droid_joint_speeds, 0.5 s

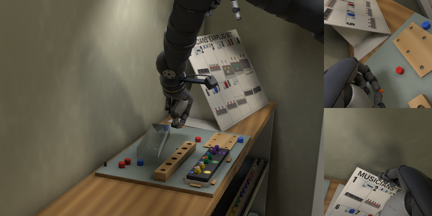R joints 106 9 -75 86 -112 99 -107, 551 46 344, 0 0 -100, 100 0 0, 96, tips 15 -12 123, 21 106 124, 4 106 125, -13 107 122, -28 104 102. L joints -54 138 15 103 5 18 75, 521 255 51, 13 5 -99, -35 94 0, 0, tips 17 -37 106, 19 -53 108, 7 -44 66, -10 -41 59, -22 -41 54. Torso joints 665. Camera -274 1198 446, 65 -71 -27, -74 -68 3

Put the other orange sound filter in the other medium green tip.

[0.00, 0.00, 0.00, 0.00, 0.00, 0.00, 0.00, 0.00, 0.000, 0.000, 0.000, 0.000, 0.000, 0.000, 0.000, 0.000, 0.000, 0.000, 0.000, 0.000, 0.000, 0.000, 0.000, 0.15, -0.09, -0.09, 0.19, -0.05, -0.17, -0.05, 1.00, 0.000, 0.000, 0.000, 0.000, 0.000, 0.000, 0.000, 0.000, 0.000, 0.000, 0.000, 0.000, 0.000, 0.000, 0.000, 0.000]
